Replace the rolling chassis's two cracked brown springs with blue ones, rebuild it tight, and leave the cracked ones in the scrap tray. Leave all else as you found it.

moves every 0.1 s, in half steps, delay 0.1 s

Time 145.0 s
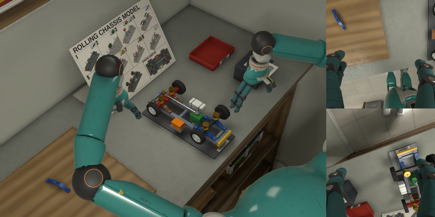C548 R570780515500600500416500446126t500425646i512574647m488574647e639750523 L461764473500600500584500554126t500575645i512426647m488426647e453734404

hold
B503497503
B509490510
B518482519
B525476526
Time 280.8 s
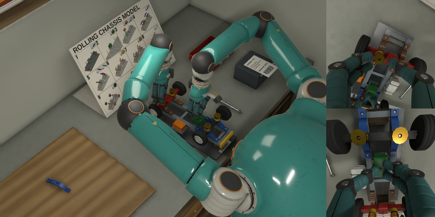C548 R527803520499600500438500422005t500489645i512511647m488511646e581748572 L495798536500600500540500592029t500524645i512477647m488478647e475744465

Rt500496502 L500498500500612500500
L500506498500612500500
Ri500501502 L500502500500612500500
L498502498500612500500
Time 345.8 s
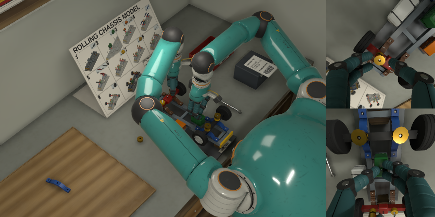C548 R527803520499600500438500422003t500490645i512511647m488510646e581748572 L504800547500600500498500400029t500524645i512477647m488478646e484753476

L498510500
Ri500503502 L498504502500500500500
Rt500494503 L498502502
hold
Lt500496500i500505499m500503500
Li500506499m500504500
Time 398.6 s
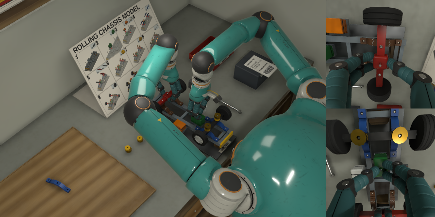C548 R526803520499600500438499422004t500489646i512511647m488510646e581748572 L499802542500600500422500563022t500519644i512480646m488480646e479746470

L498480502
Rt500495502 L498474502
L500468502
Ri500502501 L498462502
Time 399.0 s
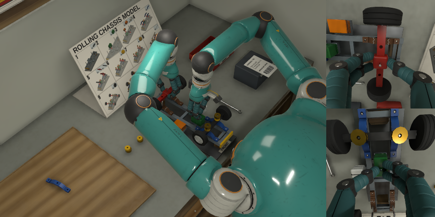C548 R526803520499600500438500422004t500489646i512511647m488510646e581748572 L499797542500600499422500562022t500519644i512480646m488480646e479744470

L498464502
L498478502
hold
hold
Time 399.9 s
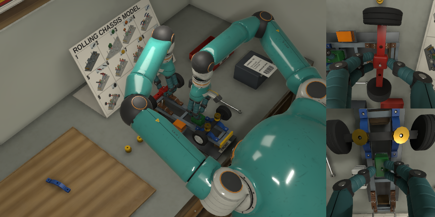C548 R527803520500600500438500422022t500478647i512517647m488517646e581748572 L494791536500600500428500569022t500519644i512480646m488480646e475741464

R500476500t500504499i500500499 L448498432500532498500
R500480500i500495499 L448500434498532498500
R498484498 L449500436498532500500
R496488500t500502500 L454502436500532500500
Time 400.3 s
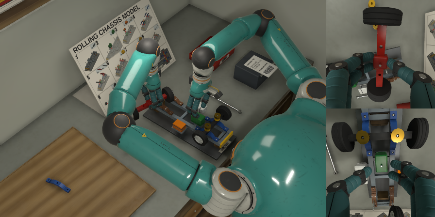C548 R527798520500600500438500422031t500475646i512525647m488522647e581745571 L483791521500600500447500585022t500519644i512480646m488480646e465742449

R489494513 L475506442500532500500
R478500528 L496510448498534500500
R473502536 L504512452498534500500
R471502537 L506512453500534500500
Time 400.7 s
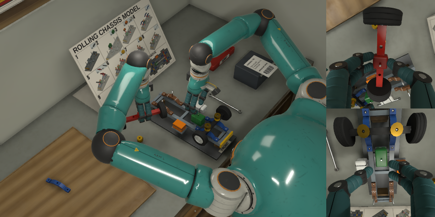C548 R524796523500600500438500421028t500477646i512522647m488522647e581745571 L477792508500600500469500595022t500519644i512480646m488480646e460743436

R471500537 L506514451500536500500e488502455
R471500537 L504512452498534498500e492500456
R471502537e494504499 L504512452498534498500
R471504537e492502497 L506514453500534500500
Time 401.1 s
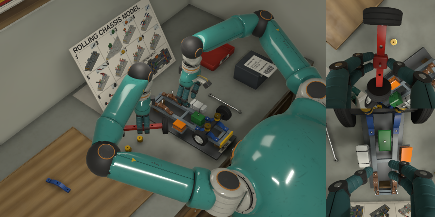C548 R518796531500600500438500421028t500477646i512522647m488522647e580747571 L478795498499600500495500600022t500519644i512480646m488480646e457744426

R469500535e492498495 L506510453500534500500
R471502535 L506514451498534500500
R471500535 L506514453500536498500
R471502537 L506514453500536498500
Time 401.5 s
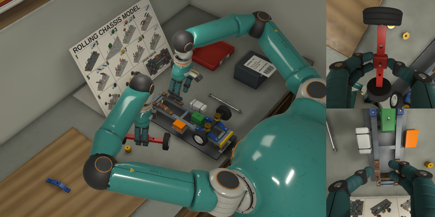C548 R511796538500600500438500421028t500477646i512522647m488522647e578747570 L480797487499600500521500598022t500519644i512480646m488480646e456744416

R469500535 L504510452498534500500
R473500532 L504512453498534500500
R482506524 L502520458500532498500
R491512511 L499530466502530498500
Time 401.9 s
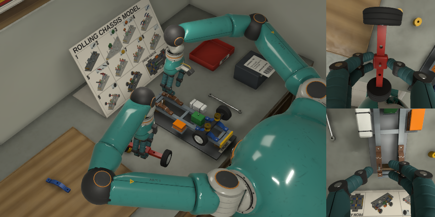C548 R505796546500600499438500421028t500477646i512522647m488522647e575748569 L481800477500600500546500589022t500519644i512480646m488480646e456746407

R496508502 L496544478506524496500t500477490i500520493m500520492
L497556488508520495500
L498556494506516496500
L496550498504512496500
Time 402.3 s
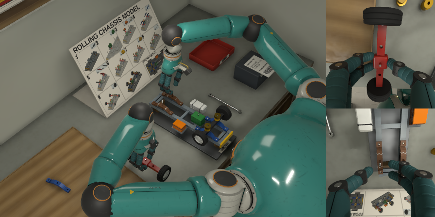C548 R503798547500600500438500421028t500477646i512522647m488522647e574749569 L481810472502600503562496578022t500519644i512480646m488480646e457750399

R500502502 L498534500
L500524500
L500518500
L498516498
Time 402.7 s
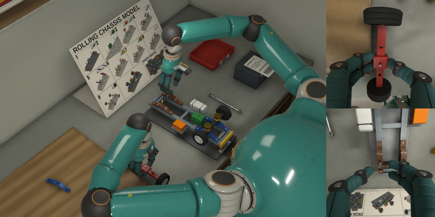C548 R503798548500600500438500421028t500477646i512522647m488522647e574749569 L480818472504600505566493575022t500519644i512480646m488480646e456753397

L498510498
hold
hold
hold
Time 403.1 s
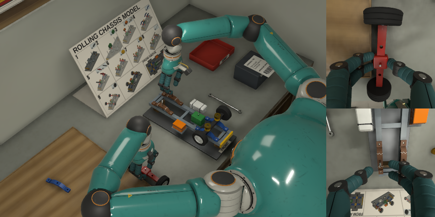C548 R503798548500600500438500422028t500477646i512522647m488522647e574749569 L480820471504600505566494575022t500519644i512480646m488480646e456754397

hold
hold
L502498500
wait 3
R500512498 L500500500t500488496i500510497m500511497
R500526498 Lt500501500i500501500m500501500
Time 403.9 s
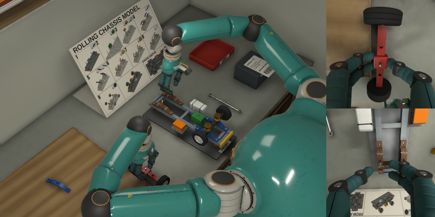C548 R503798548500600500438500422028t500477646i512522647m488522647e574749569 L480820471504600505566494575022t500519645i512480646m488480646e456754397

R502536500 Lt500501500i500499500m500499500
R502536502 Lt500502500i500497500m500497500
R502530502 Lt500502500i500496500m500496500
R502524502 Lt500505500i500495500m500495500
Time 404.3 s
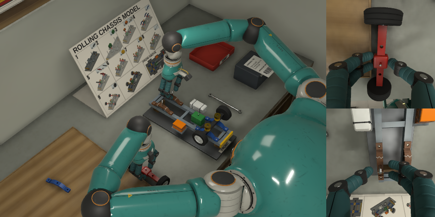C548 R504805547500600500438500422028t500477646i512522647m488522647e575753570 L480820471504600505566493575027t500522645i512478646m488478647e456754397

R500524500 Lt500505500
R500522500e500504502 Li500497500m500497500
Le500496498
R500502500
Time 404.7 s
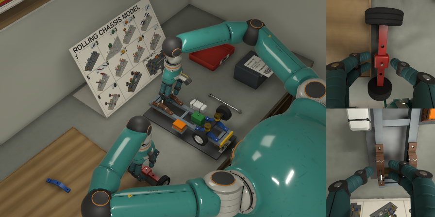C548 R504811548500600500438500422028t500477646i512522647m488522647e575755570 L480820471505600505566493575037t500527645i512474647m488474647e456754397

hold
hold
Rt500505500i500495500m500496500
R500500500t500506500i500494500m500495500
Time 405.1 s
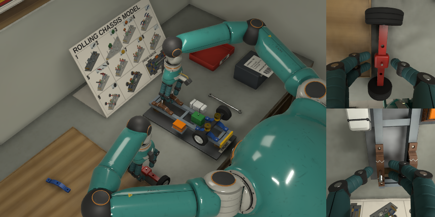C548 R504810548500600500438500422028t500477646i512522647m488522647e575755570 L480820471504600505566493575037t500528645i512473647m488473647e456754397

Rt500506500m500495500
Rt500506500i500494500m500495500
Rt500506500i500494500m500495500
Rt500506500i500494500m500495500
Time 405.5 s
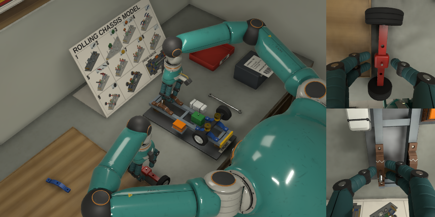C548 R504810548500600500438500421014t500485646i512515647m488516647e575755570 L480820471504600505566494575037t500528645i512473647m488473647e456754397

Rt500501500i500499500m500495500
Rt500506498i500495498m500497499
Rt500515493i500487495m500490496
Rt500524487i500481491m500484492
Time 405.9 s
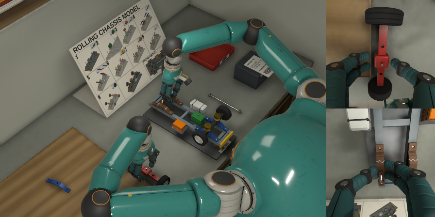C548 R504810548500600500438500422010t500486646i512514647m488514647e575755570 L480820471504600505566494575037t500528645i512473647m488473647e456754397

Rm500483492
Rt500523488i500481491m500482492
Rt500525486i500479490m500481491
Rm500480491
hold
Ri500478490
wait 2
R500498500
R500496500
R500492500
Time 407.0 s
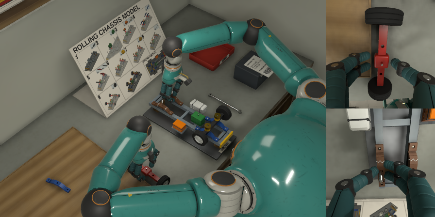C548 R504810548500600500438500422008t500488645i512513647m488513646e575755570 L480820471504600505566494575037t500528645i512473647m488473647e456754397

R500492500
hold
hold
hold
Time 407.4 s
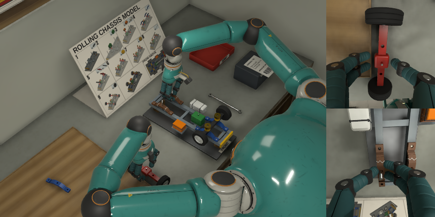C548 R504809548500600500438500422008t500488645i512513647m488513646e575754570 L480820471504600505566494575037t500528645i512473647m488473647e456754397

R500490500 L500490500
R500478500 L500480498
R500472500 L500474498
R502474500 L500474498
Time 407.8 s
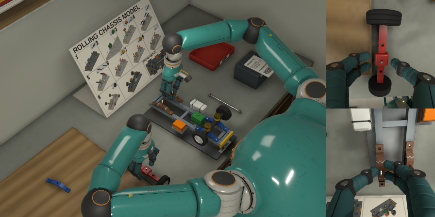C548 R504806548500600500438500422008t500488645i512513647m488513646e575753570 L480817471504600505566493575037t500528645i512473647m488473647e456753397

R502474500 L494468495498500502500
R500474500 L489460487496498504500
R502474504 L484456481495496506500
R507472509 L478458478493496507500
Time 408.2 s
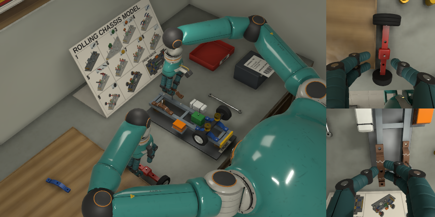C548 R504800548500600500438500421008t500488645i512513647m488513646e575750569 L479810469502600503566496575037t500528645i512473647m488473647e457750395

R518474525 L456474484494496504500
R530478542 L437492491496494500500
R541492561 L427502496498494500500
R546504574500502500500e556502523 L425502496500494500500
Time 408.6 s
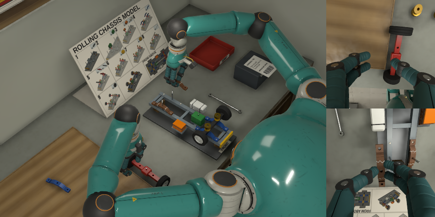C548 R509795554500600500438500422008t500488645i512513647m488513646e579748571 L468805466500600500563500578037t500528645i512473647m488473647e459748392

R549512584e556502521 L423504494500494500500
R547512584 L425506494500494502500
R547512586500502498500 L423506494500494502500
R547504584 L423500496500494502500
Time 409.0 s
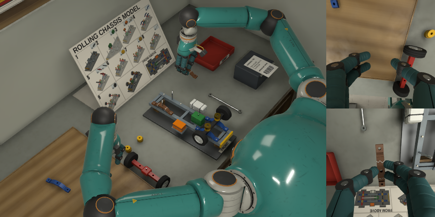C548 R519797572500600500437500422008t500488645i512513647m488513646e592749576 L452806464500600500559500581037t500528645i512473647m488473647e459749390

R549504586 L423500494500494500500
R547504586 L425500496500494500500
R549506588500502500500 L423500496500494502500
R547508586e532500503 L426502498500494502500
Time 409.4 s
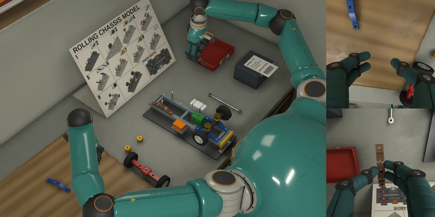C548 R529798591500600499437500423008t500488645i512513647m488513646e601751579 L435806463501600500555500583037t500528645i512473647m488473647e458750392

R547508586e526498502 L425502496500494502500
R547508584 L423502496500494502500
R547512582502502500500 L425502496500494500500
R547514580 L429502496500494502500e493502533
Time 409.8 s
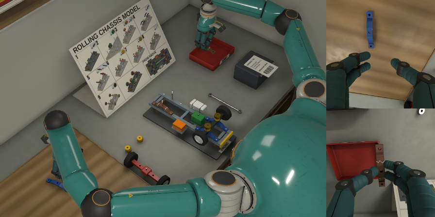C548 R539800610500600499436499423008t500488645i512513647m488513646e606752579 L418806462500600500552500586037t500528645i512473647m488473647e456753397

R542526567 L442508497500494502500
R534538549 L456512498
R525546536 L476520500
R520552526 L492526501
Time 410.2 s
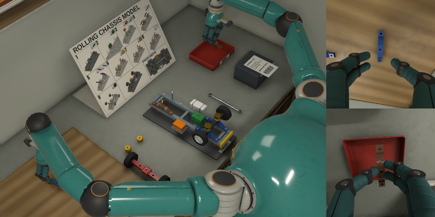C548 R547807624500600500435500424008t500488645i512513647m488513646e608755580 L407808461500600500549500587037t500528645i512473647m488473647e455754404

R518554521e506516501 L500518500
R516550519
R509538511 L500500500
R502532502
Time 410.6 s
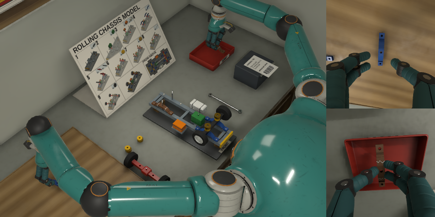C548 R551818628500600500435500424008t500488645i512513647m488513646e609759581 L407811461500600500549500587037t500528645i512473647m488473647e455755404

R500524500
R500520500
R500512500t500525487m500479490
hold
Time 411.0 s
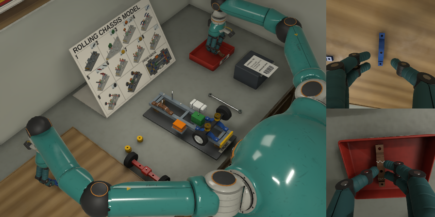C548 R551823628500600500435500424008t500488645i512513647m488513646e609762581 L407812461500600500549500587037t500528645i512473647m488473647e455755404

hold
hold
R500500500t500513495i500489496m500489496 L502512500t500498500i500502500m500502500
Rt500500499i500499500m500499500 L502524502t500490497i500508498m500508498
R500496500t500499500i500501500m500502500 L502530502t500498500i500502500m500502500
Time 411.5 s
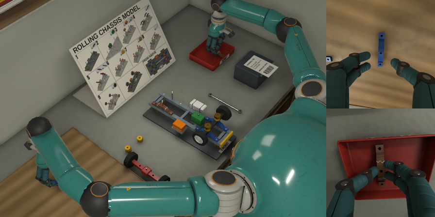C548 R551823628500600500435500424008t500488646i512513647m488513646e609762581 L407813461500600500549500587036t500527645i512474646m488474647e455755404

R498490500t500498500i500503500m500503500 L500528504t500489497i500509498m500509498
R500470500t500497500i500504500m500504500 L500524502t500503502i500499501m500499501
R500452500t500492500i500508500m500508500 L500522500t500494499i500505499m500505499
R500442500t500492500m500506500 L500520498t500505502i500497501m500497501
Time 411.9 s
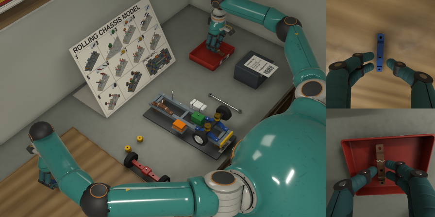C548 R551819628500600500435500424016t500484646i512517647m488517647e609761581 L407819462500600500549500587024t500521644i512480646m488480646e454758404

R496444494i500504500 L500518500
R481446469m500501500 L500518500
R467448441500498500500 L500518500
R460450425500496500500e506470496
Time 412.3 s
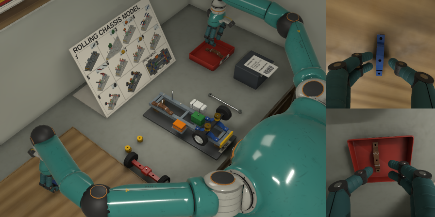C548 R548806624500600500436500424028t500477646i512522647m488522647e609756580 L407823462500600500549500587029t500524645i512478646m488478646e454759404

R459452423 Lm500499500
R457456423498498500500 L500500500
R451466420498496500500
R447480418
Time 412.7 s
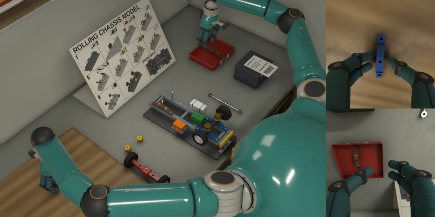C548 R539797607500600500437500422028t500477646i512522647m488522647e609751580 L407824462500600500549500587030t500524645i512478646m488477646e454760404

R445494414e466492497
R443500412e461494495
R445500412e457496494 Le500496502
R445496414e453492490
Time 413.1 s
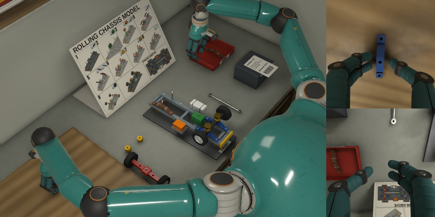C548 R528795588500600500438500422028t500477646i512522647m488522647e602749579 L407824462500600500549500587030t500524645i512478646m488477646e454761404

R443502416
R443510418
R441498419
R445500414
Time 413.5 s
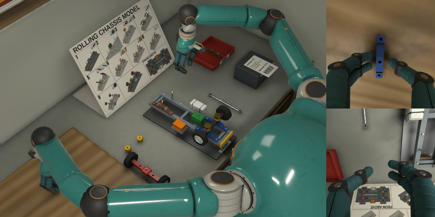C548 R515795570500600500438500422028t500477646i512522647m488522647e591749576 L407824462500600500549500587030t500524645i512478646m488477646e454760404

R445502412
R445502412e435492469
R445502414e437490465
R447500414
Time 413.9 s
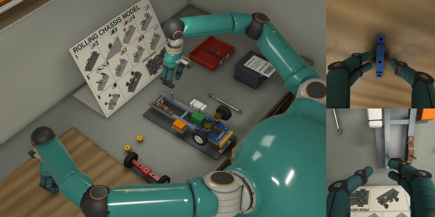C548 R504796551500600500438500422028t500477646i512522647m488522647e577748570 L407824462500600500549500587030t500524645i512478646m488477646e454760404

R449496420
R466508449
R484516477
R496514494
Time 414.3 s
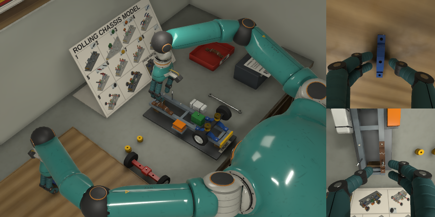C548 R495796536500600500438500422028t500477646i512522647m488522647e565748562 L407824462500600500549500587030t500524645i512478646m488477646e454760404

R500504498
hold
hold
R500516500 Lt500496500i500503500m500504500
R498530500 Lt500495500i500504500m500505500
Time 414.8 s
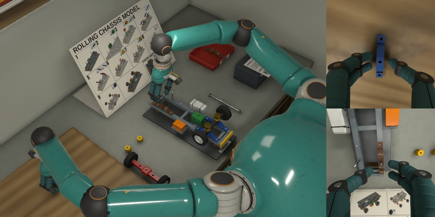C548 R495797536500600500438500422028t500477646i512522647m488522647e564749562 L407824462500600500549500587030t500524645i512478646m488477646e454760404

R498536500 Lt500495500i500504500
R498532500 Lt500495500i500504500m500505500
R500528500 Lt500495500i500504500m500505500
R500524498 Lt500495500i500504500m500505500
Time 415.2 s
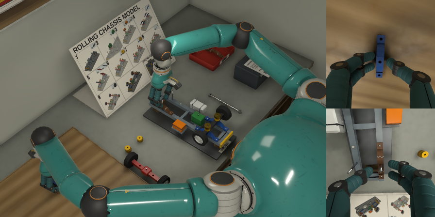C548 R494804536500600500438500422028t500477646i512522647m488522647e564752562 L407824462500600500549500587020t500519645i512482646m488482646e454760404

R500522498e500504500 Lt500495500i500504500m500505500
R500522500 Lt500495500i500504500m500505500
R500514500 Lt500500499i500501500m500501500
Lt500491496i500506498m500506497
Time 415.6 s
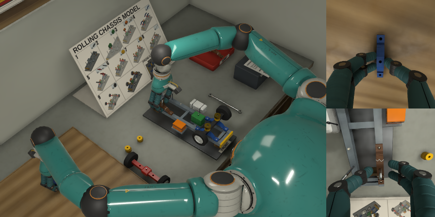C548 R494809536500600500438500422028t500477646i512522647m488522647e564754563 L407824462500600500549500587011t500514646i512485647m488486647e454760404

Lt500483492i500512495m500513494
Lt500477488i500517492m500518492
Rt500505500i500494499m500495500
Rt500506500 L500496500i500517493
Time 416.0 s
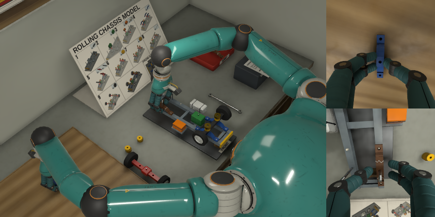C548 R494810536500600500438500421028t500477646i512522647m488522647e564755563 L407824462500600500549500587008t500512645i512486646m488487646e454760404

Rt500506500i500494500m500495500 L500490500t500479489m500518492
Rt500506500i500495500m500494500 L500480500
Rt500506500i500495500m500495500 L500472500
Rt500506500i500494500m500494500 L500468502
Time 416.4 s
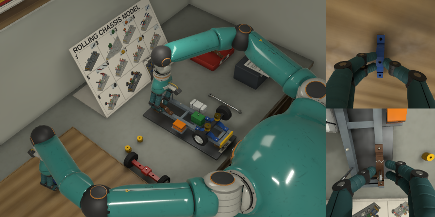C548 R494810536500600500438500421015t500484646i512516647m488516647e564755563 L407822462500600500549500587008t500512645i512486646m488487646e454759404

Rt500502499i500499499m500499499 L500468504
R500496500t500510495i500493497m500493497 L506470505
R500494500t500518491i500486494m500487494 L513472509
Rt500522488i500482492m500483492 L511482507
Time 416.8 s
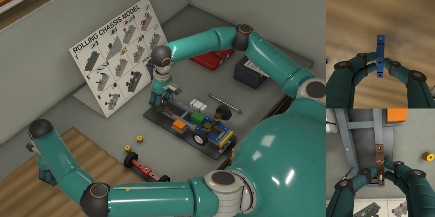C548 R494810536500600500438500422010t500486646i512514647m488514647e564754563 L408815463500600500549500587008t500512645i512486646m488487646e455757404

Rm500483492 L504494502
Rt500522489i500482492m500483493
hold
R500498498 L502498504
